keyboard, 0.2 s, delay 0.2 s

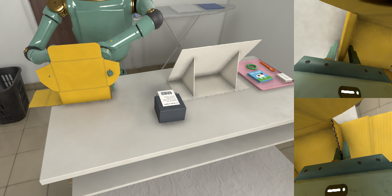R -435 603 795, 4 97 -25, -99 0 -16, 2. L -212 598 859, -1 100 0, -98 0 -19, 35. Base. Camera 1400, 0 62 79, 100 1 0

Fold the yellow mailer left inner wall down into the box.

R> x2 L> d1 f1 x34
